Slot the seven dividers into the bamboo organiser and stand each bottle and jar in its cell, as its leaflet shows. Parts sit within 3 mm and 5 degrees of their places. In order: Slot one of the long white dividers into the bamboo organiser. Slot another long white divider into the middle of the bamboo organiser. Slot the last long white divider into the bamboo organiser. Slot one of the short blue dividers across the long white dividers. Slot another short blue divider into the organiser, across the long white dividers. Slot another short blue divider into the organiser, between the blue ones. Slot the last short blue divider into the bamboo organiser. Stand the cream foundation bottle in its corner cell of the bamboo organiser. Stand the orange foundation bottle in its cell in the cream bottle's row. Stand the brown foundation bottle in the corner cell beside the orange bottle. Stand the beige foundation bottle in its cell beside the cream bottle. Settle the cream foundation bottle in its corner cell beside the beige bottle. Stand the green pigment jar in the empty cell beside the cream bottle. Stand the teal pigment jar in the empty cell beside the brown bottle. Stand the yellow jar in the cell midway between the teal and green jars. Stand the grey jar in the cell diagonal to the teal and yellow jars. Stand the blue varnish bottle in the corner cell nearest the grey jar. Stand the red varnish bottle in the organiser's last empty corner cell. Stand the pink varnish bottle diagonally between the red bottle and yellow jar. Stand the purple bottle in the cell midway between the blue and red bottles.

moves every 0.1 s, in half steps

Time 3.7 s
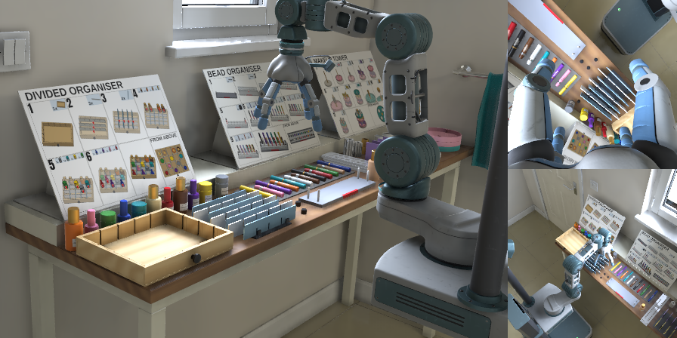C516 R523588651500600500434500425160t500407658i593500658m500593658r407500658e580531607

Rt500501500i499500500m500499500r501500500
R505502502500502500500t500512500i488500500m500488500r512500500
R514504504500508500500
R531510508500516500500t500511500i489500500m500489500r511500500
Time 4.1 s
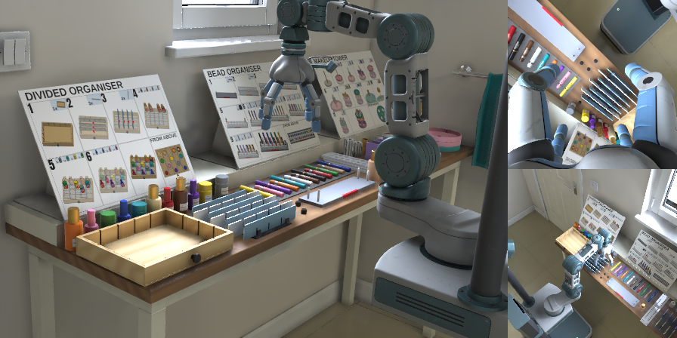C516 R525589651500600500431500427146t500418658i583500658m500583658r417500658e580530606

R549518512500526500500t500510499i490500499m500490499r510500499
R564522514500534500500t500511500i489500500m500489500r511500500
R571524514500538500500t500511500i489500500m500489500r511500500
R574524511500538500500t500512500i489500500m500489500r511500500
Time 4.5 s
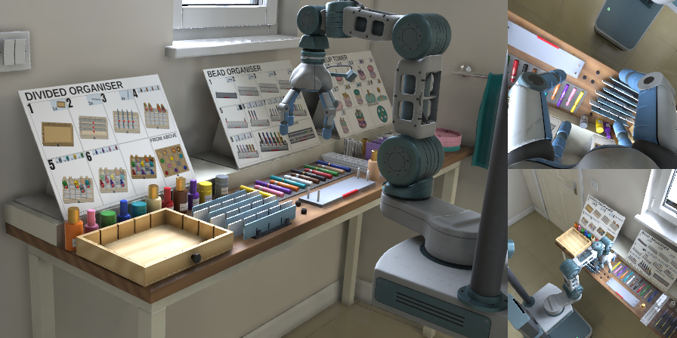C516 R539594655500600500415500447122t500430658i571500658m500571658r429500658e588530603

R575524510500538500500t500511500i489500500m500489500r511500500
R574524508500538500500t500511500i489500500m500489500r511500500
R575524505499540498500t500512500i489500500m500489500r511500500
R574524504499540498500t500512500i489500500m500489500r511500500
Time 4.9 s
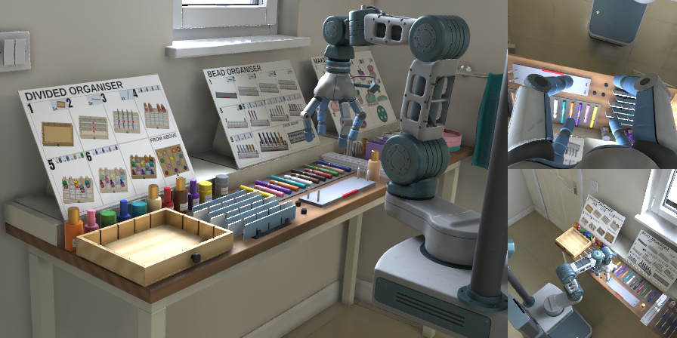C516 R555599656500600500404500473095t500445658i559500658m500559658r441500658e596530598

R573524502499538498500t500512500i489500500m500488500r512500500
R574524499500538500500t500512500i488500500m500488500r512500500
R575524497500538500500t500512500i488500500m500488500r512500500
R574524495501540497500t500513500i487500500m500487500r513500500
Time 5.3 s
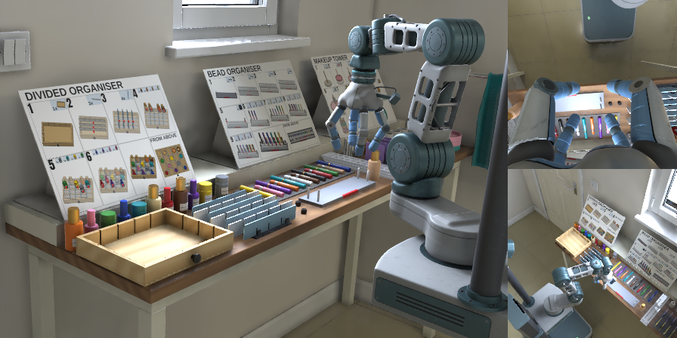C516 R571604657499600500400499502067t500460658i545500658m500545658r455500658e602531593

R574524495499540498500t500513500i487500500m500487500r513500500
R573522493500538500500t500513500i487500500m500487500r513500500
R576522489500538500500t500513500i487500500m500487500r513500500
R574524486499540498500t500512499i487500499m500487499r513500499
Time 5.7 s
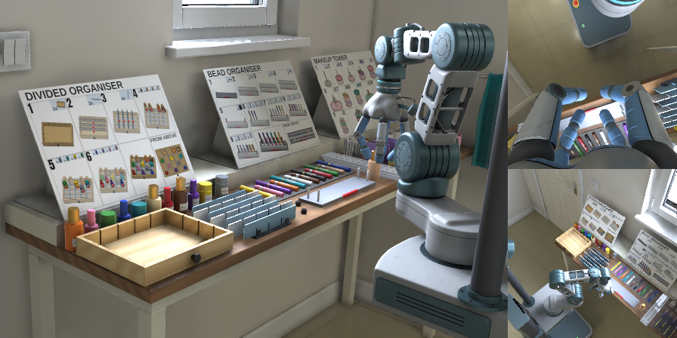C516 R587609655499600500405499531036t500475658i530500658m500530658r470500658e605533587

R574524486499540498500t500506499i486500499m500486499r514500499
R573522484499538498500i497500499m500497499r503500499
R572522482499538498500t500504499i496500498m500496498r504500498
R564520484501534497500t500502500i496500500m500496500r504500500
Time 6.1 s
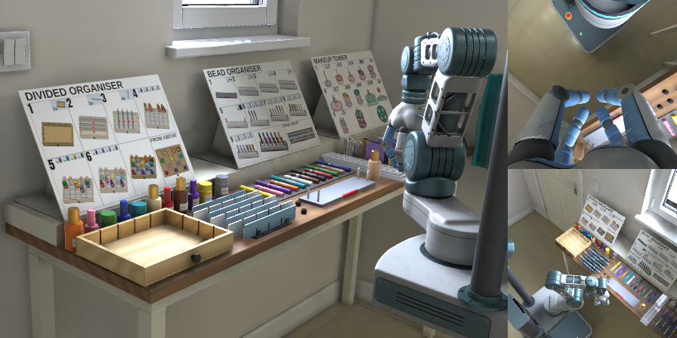C516 R602614652500600500417500556022t500481657i522500657m500522656r478500657e606535582

R552516486502528499500t500501500i495500499m500495499r505500499
R537510489500520500500t500500499i496500499m500496499r504500499
R526508493499512498500t500500501i499500501m500499501r501500501
R512504498499506498500t500502499i498500499m500498499r502500499
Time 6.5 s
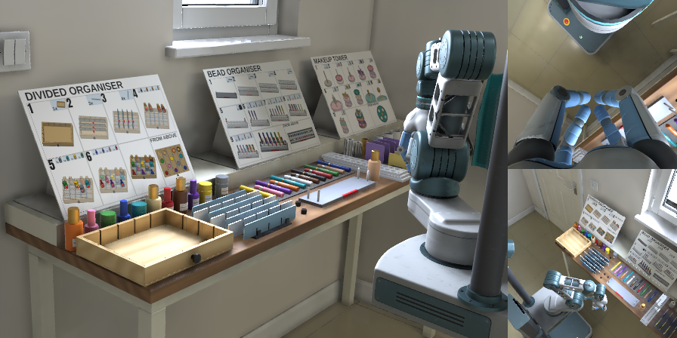C516 R610617650500600500425500567017t500482657i518500657m500518657r482500657e605536580

hold
Rt500499500i501500500m500501500r499500500
R500500500t500501500i498500499m500498499r502500499
Ri498500500m500498500r502500500
R500494500
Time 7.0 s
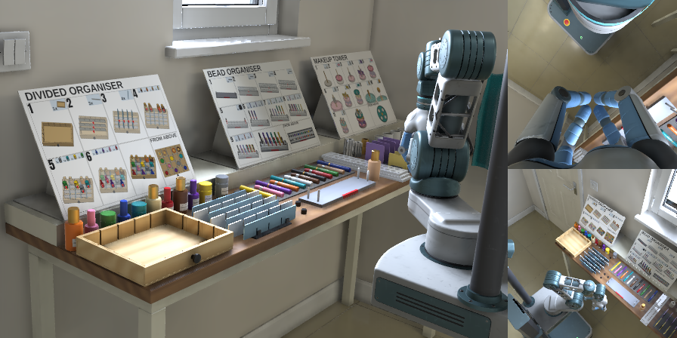C516 R610616650500600500426500567013t500484656i516500656m500516656r484500656e606536580

R500482500e497482499
R500466500e497464499
R500454500t500498502i503500502m500503502r497500502e497456499
R500448500e499458498
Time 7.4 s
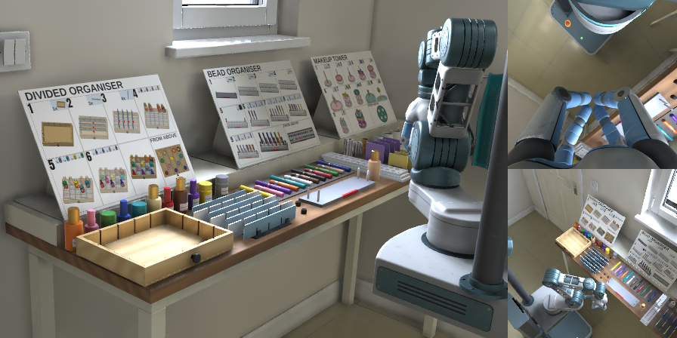C516 R610608650500600500426500567014t500483657i516500656m500516656r484500656e605530579

R500450500t500498501e501458497
R500456500e500458500
R500462500e500458500
R500460500e500458500
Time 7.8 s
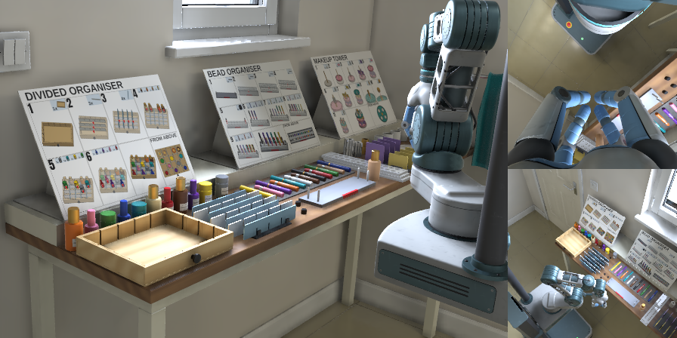C516 R610599650500600500426500567017t500482658i518500658m500518658r482500658e605521579

R500464500e500458500
R500474500e501460502
hold
hold
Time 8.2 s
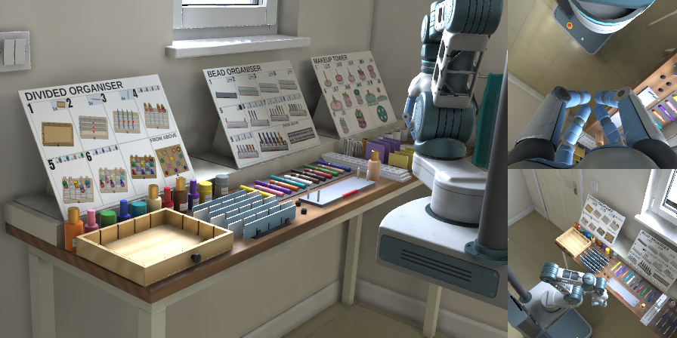C516 R610595650500600500426500567017t500482658i518500658m500518658r482500658e605514580

hold
hold
hold
B500500501
B502500507
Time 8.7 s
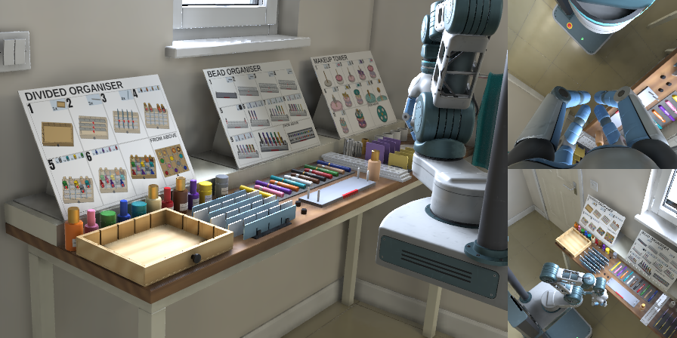C516 R610595650500600500426500567017t500482658i518500658m500518658r482500658e605514580

B506500518
B509500530
B512500540
B515501549
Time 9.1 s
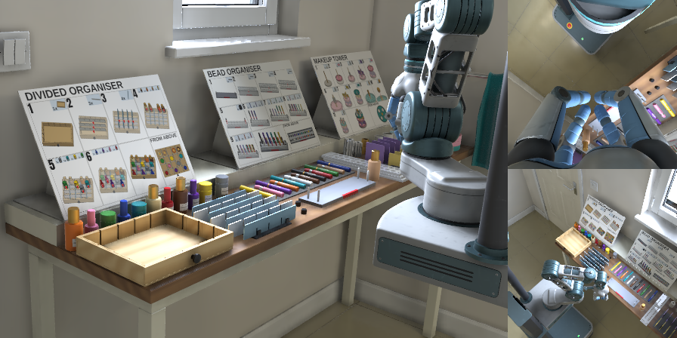C516 R597595651500600500419500559017t500482658i518500658m500518658r482500658e601514580

R497500499 B518501557
B520501564
B521501569
B522502574
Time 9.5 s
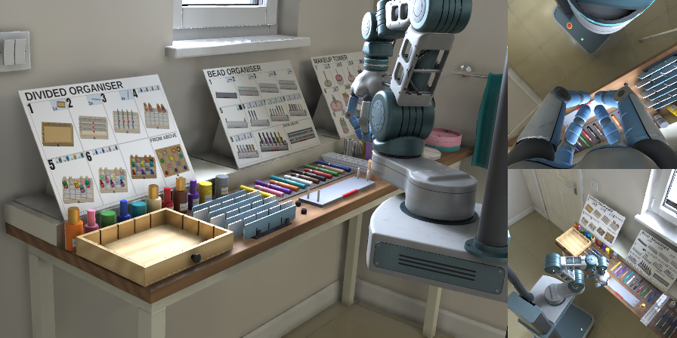C516 R571595649500600500409500542017t500482658i518500658m500518658r482500658e590514581

B524502577
B525502578
B524502577
B523502575
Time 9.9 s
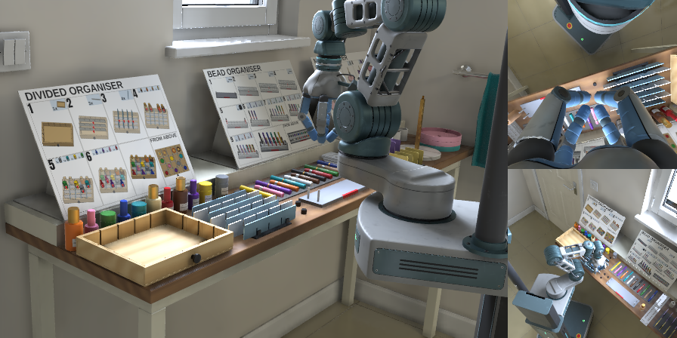C516 R542595640500600500402500519017t500482658i518500658m500518658r482500658e576514578

B522502571
B521502565
B519501559
B516501551
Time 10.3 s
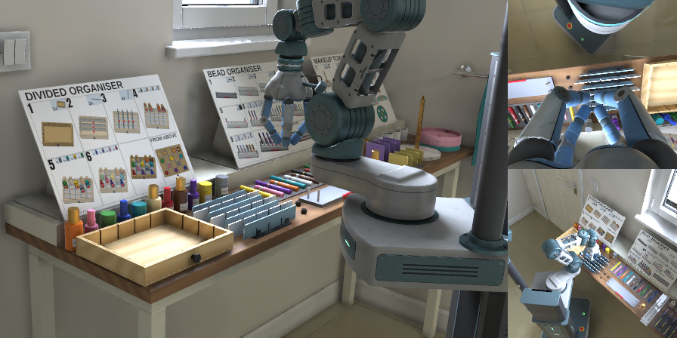C516 R520595628500600500400500500017t500482658i518500658m500518658r482500658e565514573

B513501543
B510501534
B507501523
R501498502 B504501512
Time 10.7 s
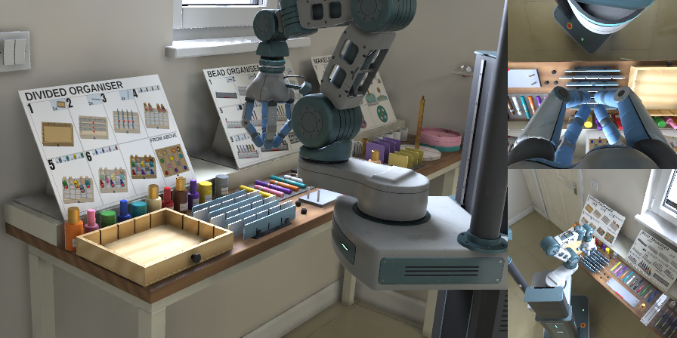C516 R510595620500600500400500490017t500482658i518500658m500518658r482500658e560514570

R502498504
hold
hold
hold
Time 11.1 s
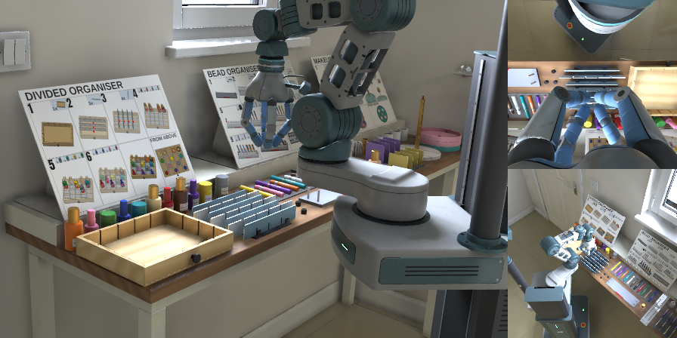C516 R510594621500600500400500490017t500482658i518500658m500518658r482500658e559514570

R500510500 B500500500
R499522498
R499532498
R497538499e469492492
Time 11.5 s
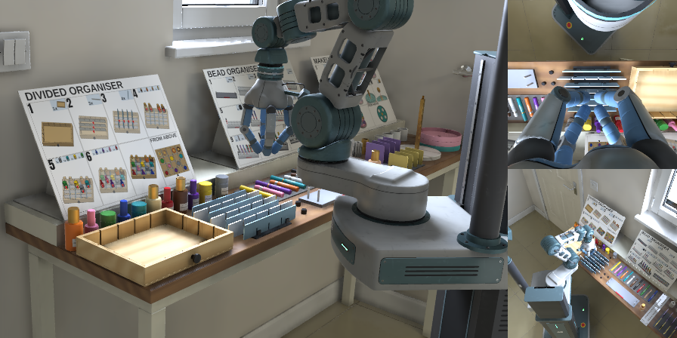C516 R510600621500600500400500490017t500482658i518500658m500518658r482500658e559513571

R497540499e432486470
R495546496e406480464
R497566495e401476484
R501576497e418480512
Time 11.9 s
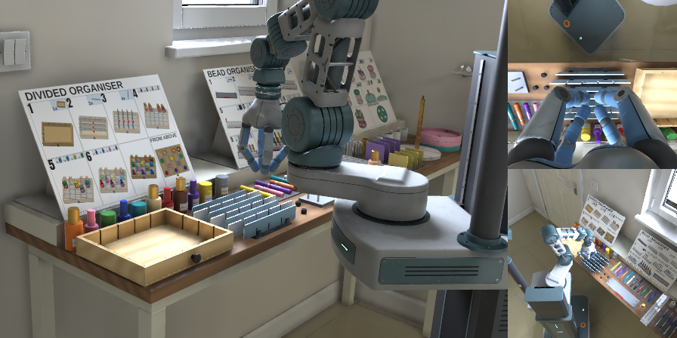C516 R510612620500600499400500490017t500482658i518500658m500518658r482500658e541509566

R501568497e445490525
R501550497e466496525
R499534498e480498517
R500520500e489500510
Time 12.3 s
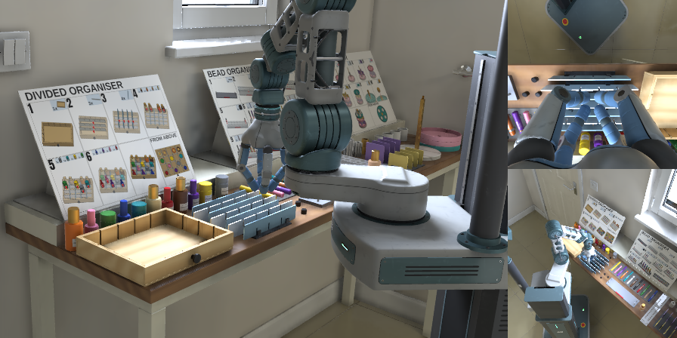C516 R510622620500600500400500490017t500482658i518500658m500518658r482500658e532508571

hold
hold
R500500500500498500500
hold
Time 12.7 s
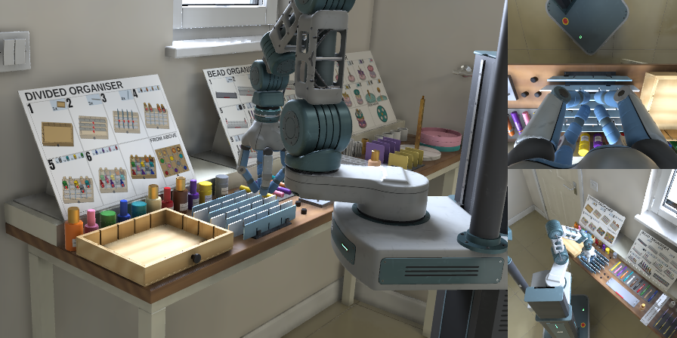C516 R510622620500600500401500489017t500482658i518500658m500518658r482500658e532508572

R500500500500500500500
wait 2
R499510503
R500524504
R501542506e477504537
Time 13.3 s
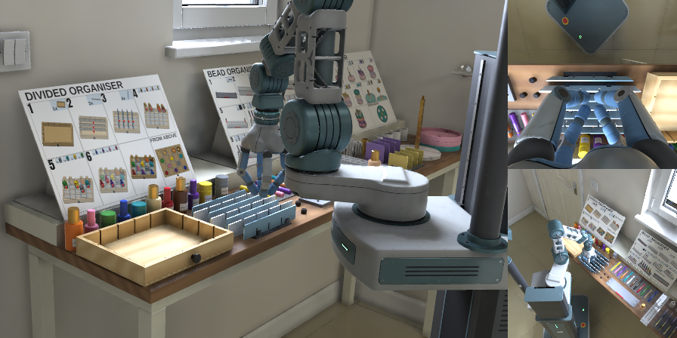C516 R510625620500600500401500490017t500482658i518500658m500518658r482500658e531508574

R502554508e470510545
R502554504e474514545
R502546504e480516535
R501532502
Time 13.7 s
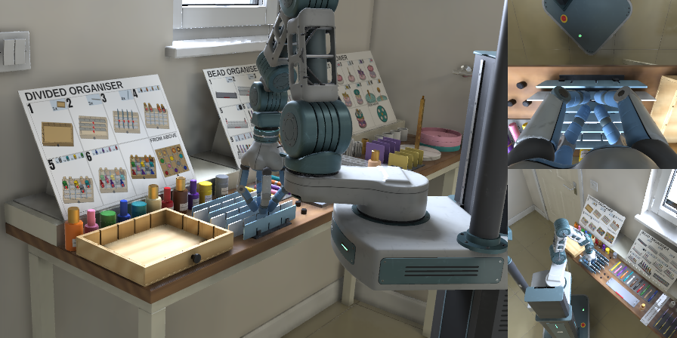C516 R510636621500600499401500490017t500482658i518500658m500518658r482500658e525511584

R500520500
R500510500
hold
hold
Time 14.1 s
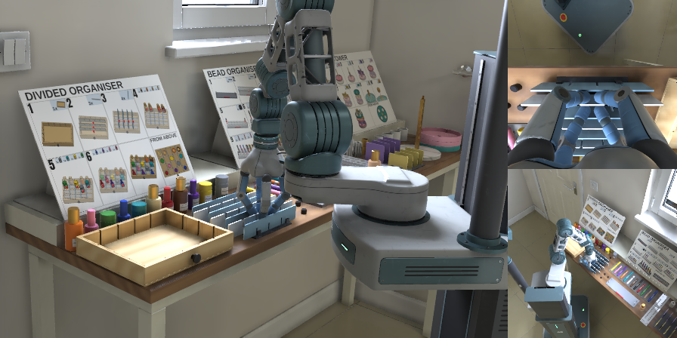C516 R510639621500600500401500490017t500482658i518500658m500518658r482500658e524512586

hold
Rt500505500i495500500m500495500r505500500
hold
Rt500505500i495500500m500495500r505500500
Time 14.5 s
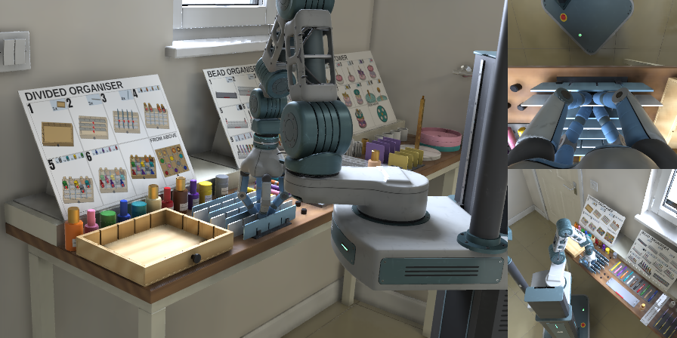C516 R510639621500600500401500490010t500486658i515500658m500515658r485500658e524512586

Rt500505500i494500500m500494500r506500500
R500498500t500502499i497500499m500497499r503500499
R500486500t500505497i493500496m500493496r507500496
R500472500t500507495i488500492m500488492r512500492e506496465
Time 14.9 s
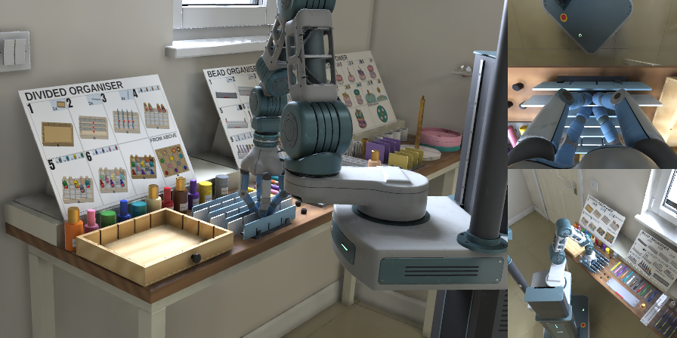C516 R510637621500600500401500490007t500487657i513500658m500513658r487500658e524511585

R499446498t500508495i487500492m500486492r513500492e513492439
R496428493m500488493e518488427
R483432482
R466452466i489500494
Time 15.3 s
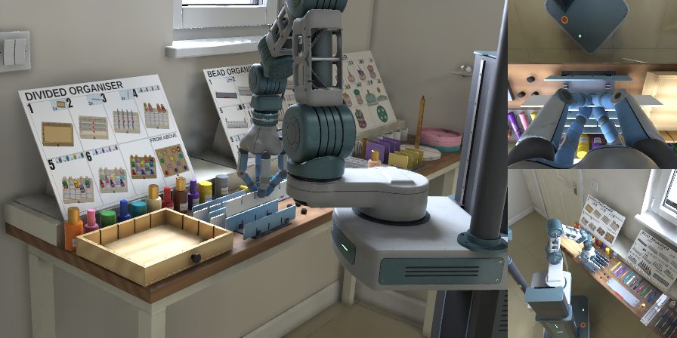C516 R508623619500600500401500490005t500488656i512500657m500512657r488500657e528509571

R445474443
R429492426
R423500419
R422500417
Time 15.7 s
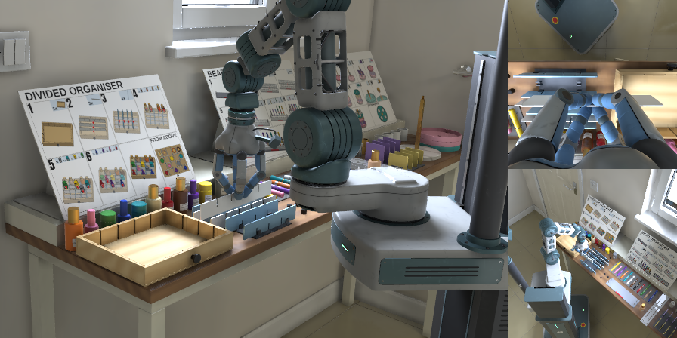C516 R493621603500600500401500490005t500488656i512500657m500512657r488500657e528509561

R423500419
R423500419
R423500419
R423500419
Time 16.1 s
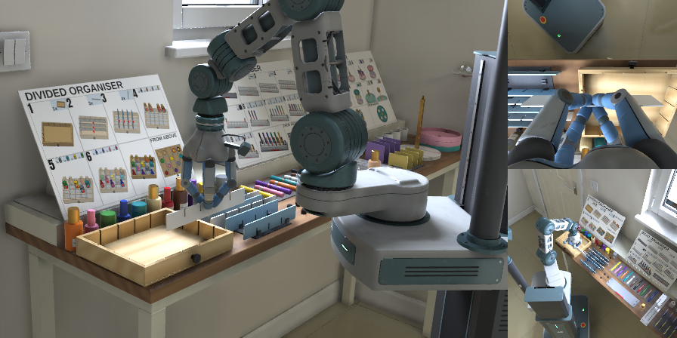C516 R477621585501600500401501490005t500488656i512500657m500512657r488500657e524510555

R427500421
R432502427
R448514444
R466528461
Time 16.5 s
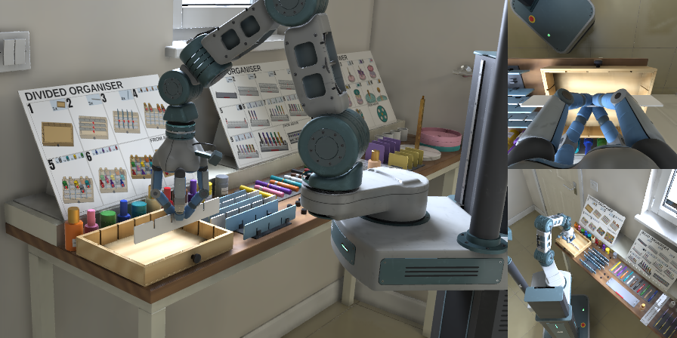C516 R465623571501600500401501490005t500488656i512500657m500512657r488500657e518512551

R483530482
R493524495
hold
hold
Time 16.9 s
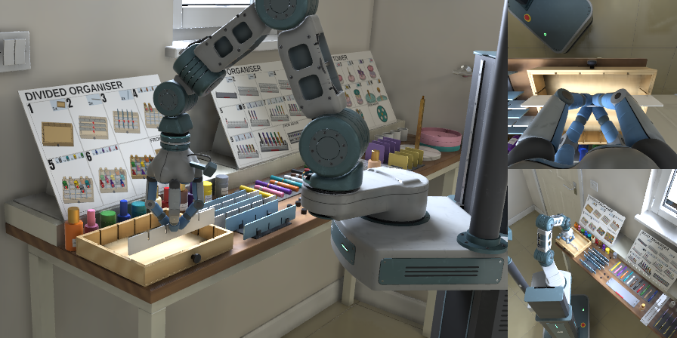C516 R463628569500600500401500490005t500488656i512500657m500512657r488500657e513514552

hold
R500500500
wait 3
R502502499502500499500
R503504501505500497500
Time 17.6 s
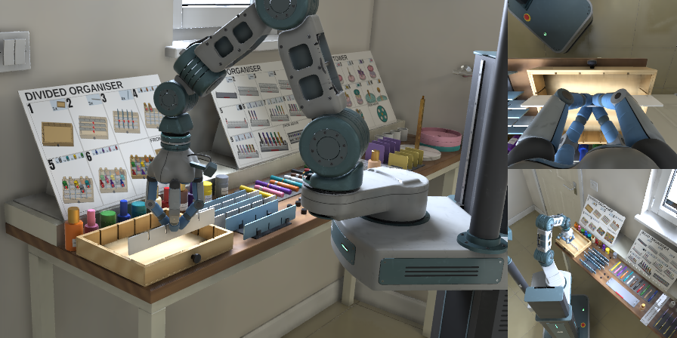C516 R463628569500600500401500490005t500488656i512500657m500512657r488500657e513514551

R502508499
R501512497
R499510498
R496506497
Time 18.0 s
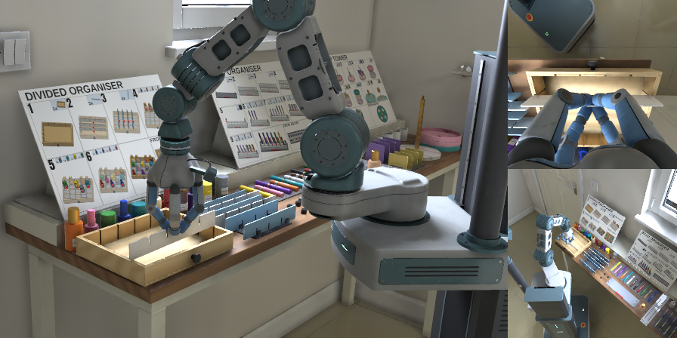C516 R464630569501600502401502490005t500488656i512500657m500512657r488500657e512514551

R499506498
R500510500499500503500
R502514499497500504500
R503516501498500505500
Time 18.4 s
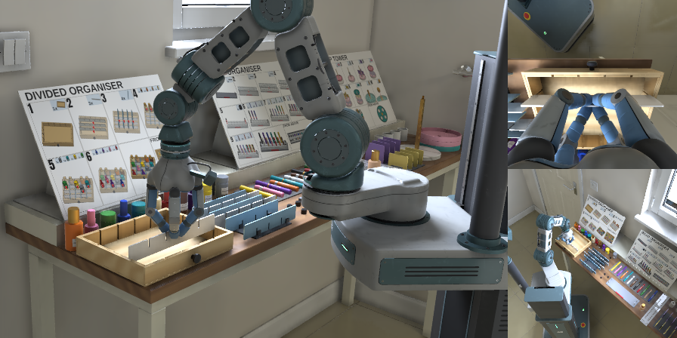C516 R464632569500600501401500490005t500488656i512500657m500512657r488500657e511515552

R503518501
R503520501499500503500
R501522502
R501520502
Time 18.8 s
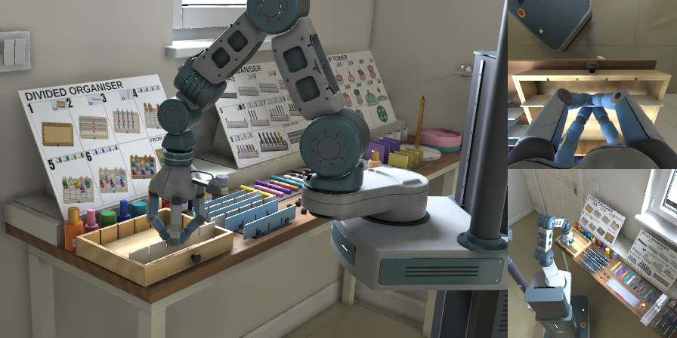C516 R464636569498600501401498490005t500488656i512500657m500512657r488500657e509516553

R500516500
R500512500
hold
hold
